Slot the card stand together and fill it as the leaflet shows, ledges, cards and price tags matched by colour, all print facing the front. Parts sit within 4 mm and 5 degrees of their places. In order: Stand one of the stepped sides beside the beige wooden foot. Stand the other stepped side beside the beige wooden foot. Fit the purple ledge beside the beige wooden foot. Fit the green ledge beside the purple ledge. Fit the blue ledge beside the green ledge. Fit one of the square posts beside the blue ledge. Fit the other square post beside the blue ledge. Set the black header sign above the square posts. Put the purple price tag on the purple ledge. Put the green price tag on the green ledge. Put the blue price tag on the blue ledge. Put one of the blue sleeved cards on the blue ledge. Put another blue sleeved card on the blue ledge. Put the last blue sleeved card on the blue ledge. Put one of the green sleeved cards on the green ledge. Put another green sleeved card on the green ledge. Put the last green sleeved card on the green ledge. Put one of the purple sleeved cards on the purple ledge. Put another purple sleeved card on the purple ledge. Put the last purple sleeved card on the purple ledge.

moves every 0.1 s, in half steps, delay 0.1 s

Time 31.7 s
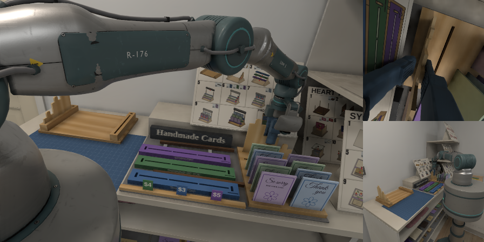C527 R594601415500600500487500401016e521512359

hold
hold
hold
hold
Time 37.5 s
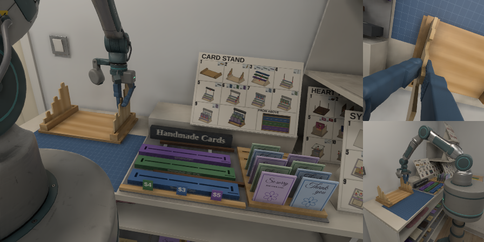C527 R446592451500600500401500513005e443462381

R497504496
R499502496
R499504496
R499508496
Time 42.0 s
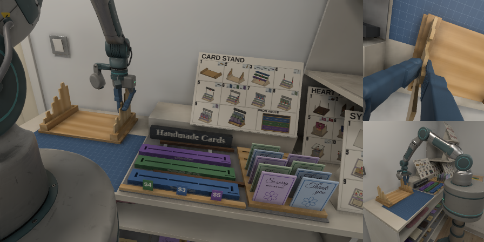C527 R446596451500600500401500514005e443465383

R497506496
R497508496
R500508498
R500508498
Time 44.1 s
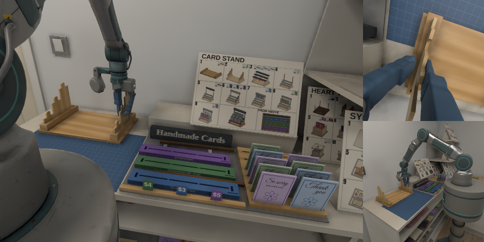C527 R445600451501600500401501514016e443467384

R500442498
R501432496500498500540
R514446486500492500540
R531468474498484500540
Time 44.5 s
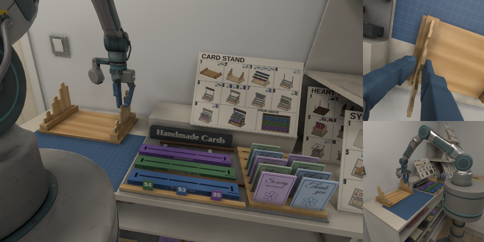C527 R445591451501600500401501513016e443460380

R552492462498476502537
R565508453498468502500
R567516449498464502500
R560518451498462502500
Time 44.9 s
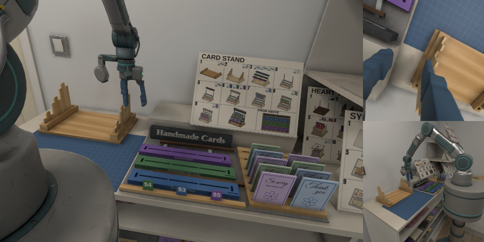C527 R456587444500600499400500495057e449456376

R556518456498460500500
R550516461500462500500
R548514461499462502500
R546514459497462501500
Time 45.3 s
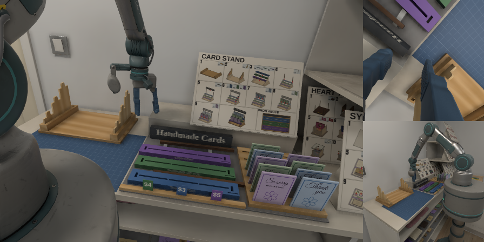C527 R467591435499600498405498470057e456455374

R546514459497462501500
R545514463497462501500
R547514463498462499500
R546514462500462500500
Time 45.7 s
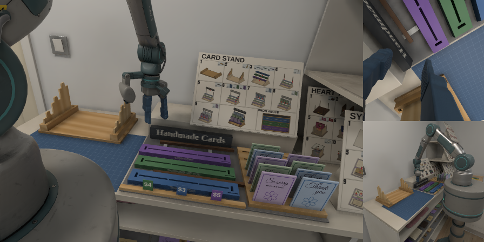C527 R479595426498600496420496441057e463455373

R547514461499462502500
R549514459499462501500
R551514458498462501500
R552514459498462501500
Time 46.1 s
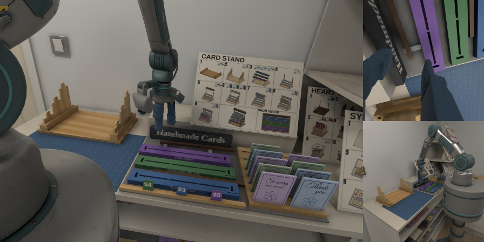C527 R490599418498600495441495420057e471456371

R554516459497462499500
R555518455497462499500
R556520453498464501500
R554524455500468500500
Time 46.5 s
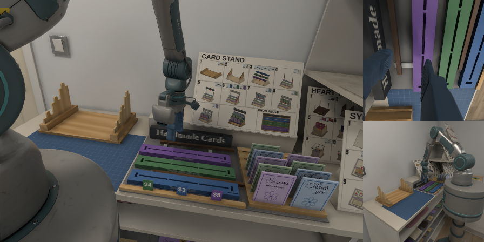C527 R502603409498600493467493406057e479458369

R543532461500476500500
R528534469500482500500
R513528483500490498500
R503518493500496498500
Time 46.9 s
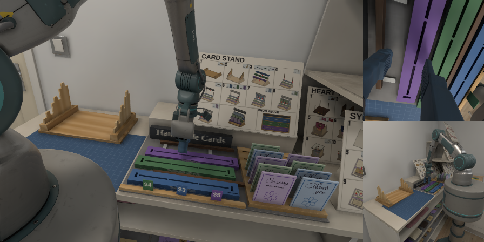C527 R512610401498600493486493401057e487463367

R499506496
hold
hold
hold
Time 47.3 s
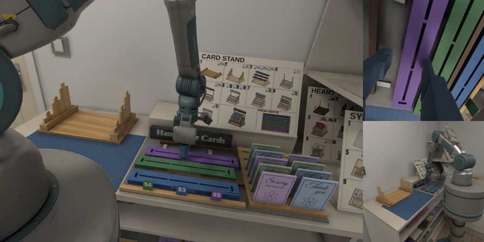C527 R513613401499600492488492401057e488464368

R499498488
R501498476504500500500
R501498462506500499500
R500500452508500499500
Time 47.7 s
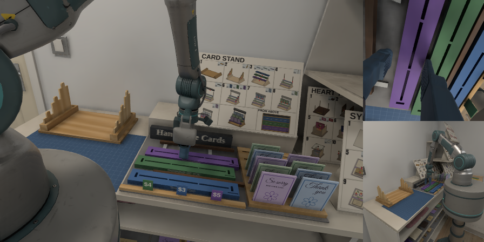C527 R513613398499600493488493401057e489463367

R500502452508500499500
R499502458508500499500
R499506474
R499510490
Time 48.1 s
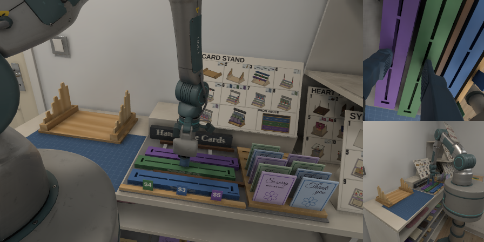C527 R513614390500600499488499401057e492460362

R499506506
R500500514
R500502520
R503502524
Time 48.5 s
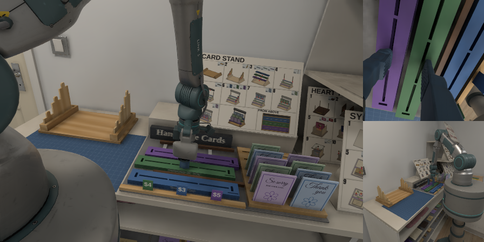C527 R514615390500600500488500401057e492462363

R503502526
R503502526
R503502526
R503502526
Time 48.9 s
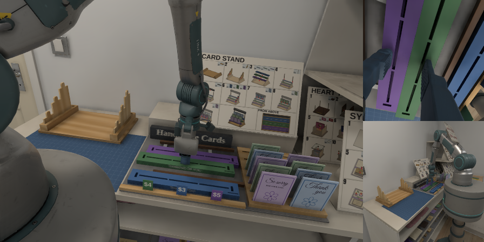C527 R514615395500600499488499401057e491463365

R503502526
R501502526
R501502526
R501502526
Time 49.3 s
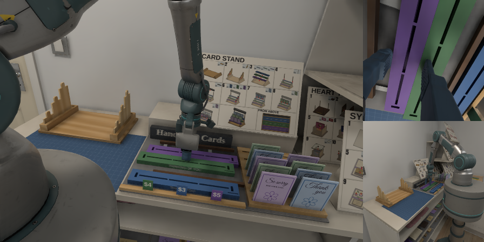C527 R515615400500600499488499401057e490465367

R501504526
R503502524
R499496510
R497490494
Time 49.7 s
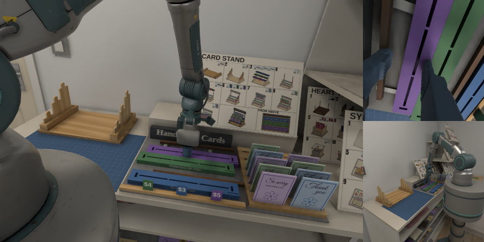C527 R516615406500600499488499401057e490467369

R494490470
R492492449
R490494439
R490496439
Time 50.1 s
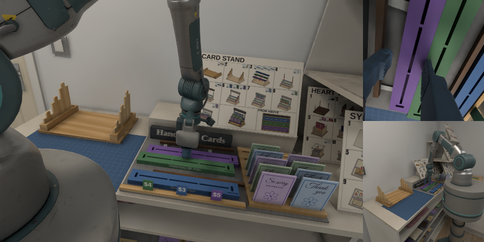C527 R515614401500600500488500401057e490464366

R491496443
R492498451
R494506468
R496510486
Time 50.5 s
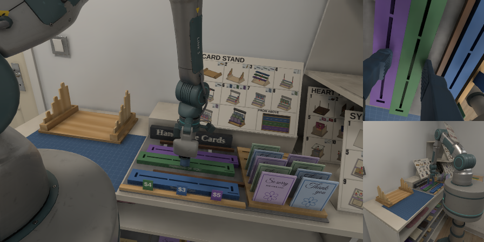C527 R514614389500600500488500401057e492460362

R499506490
R498500482
R497496476
R497496474
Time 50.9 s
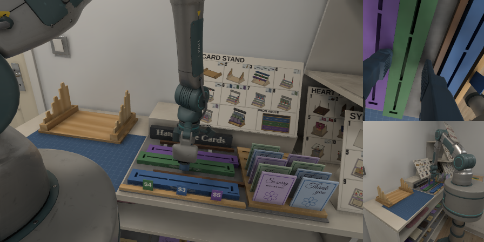C527 R513615386500600500488500401057e493461361

R497498474
R495498478
R497492488
R498486496
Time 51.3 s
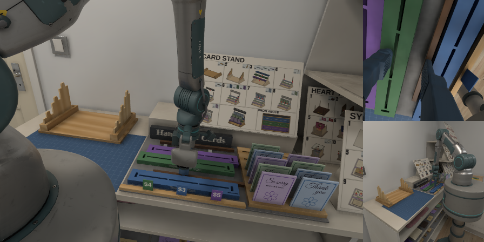C527 R513615382500600500488500401057e494460360

R498494500
R498508500
R499508506
R501502512
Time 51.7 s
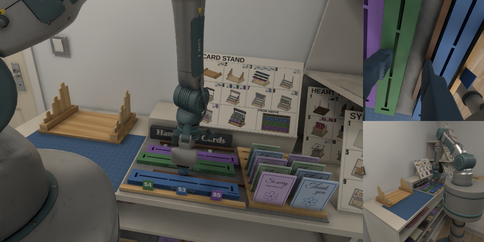C527 R513615381500600500488500401057e494460360

R502496516
R502496518
R502498520
R502498516
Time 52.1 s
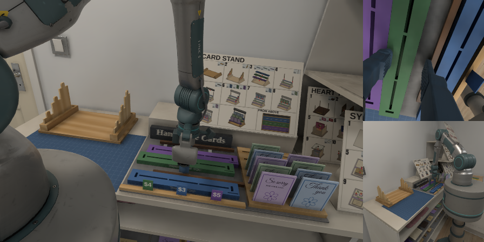C527 R513615385500600500488500401057e493461361

R498490500498500500500
R496482484494500501500
R495484472492500501500
R494492470490500501500
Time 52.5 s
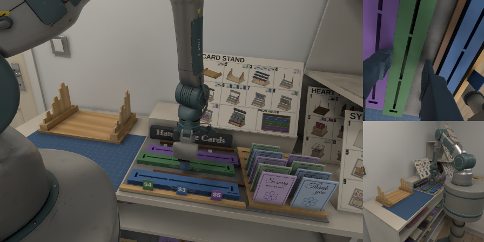C527 R513614386500600497488497401057e492460361

R495498478492500501500
hold
hold
hold
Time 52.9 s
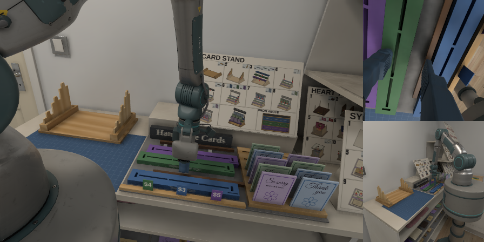C527 R513613382499600492488492401057e492460361

hold
R501496512502500500500
R504496530504500500500
R506496548506500499500
R505496560508500499500
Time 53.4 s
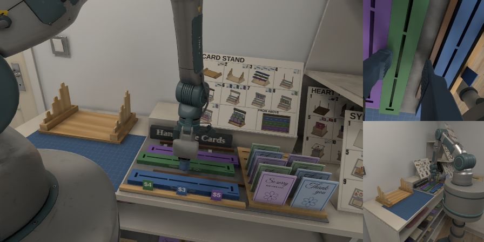C527 R513613384499600493488493401057e492460362

R506498562508500499500
R507500554508500499500
R504504536
R502508514504500500500
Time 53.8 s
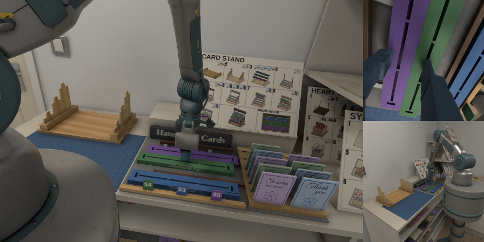C527 R515613398500600498488498401057e490463365

R500506496
R496502484
R495500476
R495500474
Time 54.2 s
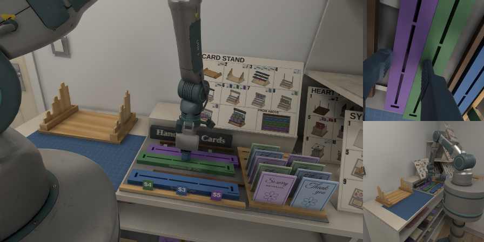C527 R515615399500600500488500401057e491464366

R495500474
R495498476
R500492488498500500500
R508486503496500500500
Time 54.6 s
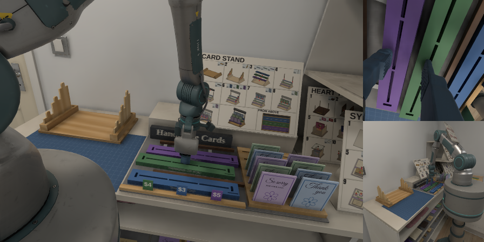C527 R514615394500600500488500401057e491463364

R518488518494500501500
R524494527492500501500
R522496528492500501500
R517498520492500499500
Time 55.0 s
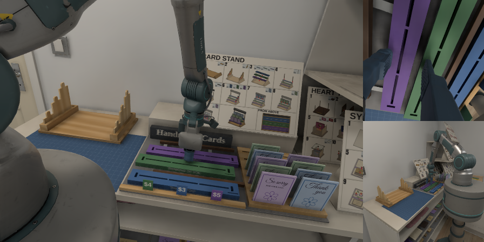C527 R518613398499600496488496401057e492464365

R509496509
hold
hold
hold
